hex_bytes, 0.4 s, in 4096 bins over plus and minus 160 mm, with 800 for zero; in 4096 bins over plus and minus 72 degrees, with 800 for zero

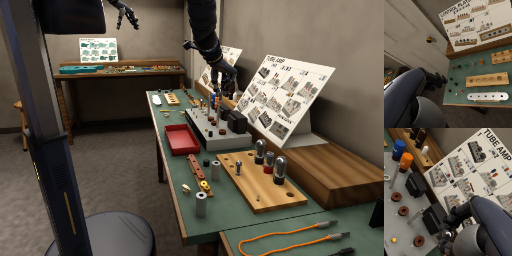R 106 223 885, 0 100 0, 73 0 69, 13, tips 14 32 124, 24 60 125, 6 61 125, -10 42 56, -22 42 51. L -353 -4 1445, 0 100 0, -72 0 -69, 96, tips 15 12 123, 21 -106 124, 4 -106 125, -13 -107 122, -28 -104 102. Base. Camera 450, 0 38 92, 100 0 0

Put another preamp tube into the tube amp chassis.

A819A37D1800800800FFF800800800800800800800800800800800800800800800800800800800800800000800800800800800800800800800800800800800800800800800800
